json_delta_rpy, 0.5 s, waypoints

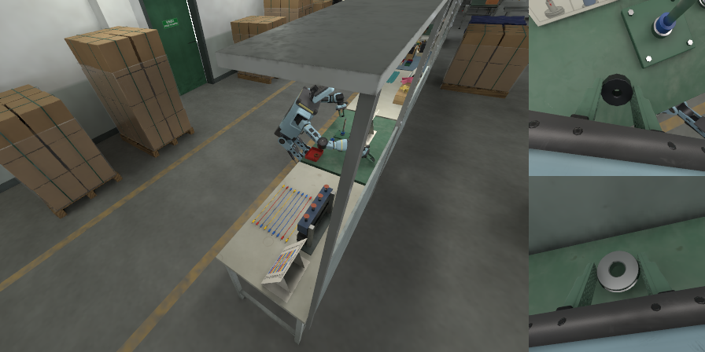R 795 -450 871, 80 -23 -55, -27 -96 0, 56. L 461 156 964, 30 -38 -87, -77 -64 1, 38. Base. Camera 441 -2267 2272, -28 67 -69, 94 32 -7

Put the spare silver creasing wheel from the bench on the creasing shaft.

{"right": {"position": {"x": -88.3, "y": 24.4, "z": 70.6}, "rotation": {"roll": -0.1, "pitch": -0.1, "yaw": 0.0}, "grip": 0.42}, "left": {"position": {"x": -0.2, "y": 0.0, "z": 5.0}, "grip": 0.30}, "base": {"forward": 0.0, "left": -0.1, "turn_left": 0.0}}
